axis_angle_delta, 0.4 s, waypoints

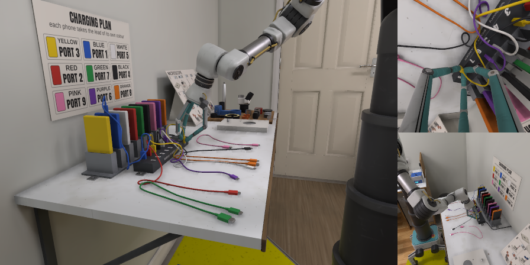R 542 -266 42, 40 -10 -91, 92 4 40, 4, tips 0 -15 200, 5 3 199, -4 3 199. Base. Camera 214 562 286, 30 -92 -25, -95 -30 -2

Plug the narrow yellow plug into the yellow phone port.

position: -0.5 0.0 0.3; rotation: -0.06 -0.67 0.74 0.2; gripper: 0.0; thumb: 0.0 1.1 -0.3; index: -0.7 -0.4 -0.3; middle: 0.7 -0.4 -0.3
base: 0.0 0.0 0.0
